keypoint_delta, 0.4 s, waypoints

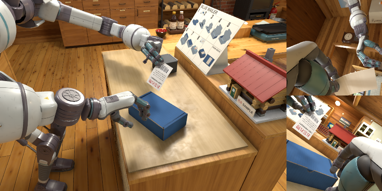R -29 488 558, 45 87 20, 80 -49 35, 34, tips 22 28 153, 30 82 154, 6 83 154. L 68 394 815, 42 21 -88, 59 68 44, 0, tips 21 -53 152, 30 -69 154, 6 -69 154. Base. Camera 1388, 0 57 82, 100 1 0

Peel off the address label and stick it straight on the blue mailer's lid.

R500500500505498502497502499t500504500i500501500m500501500 L482514433505483499502486499t500491497i500507497m500505497 B500500500
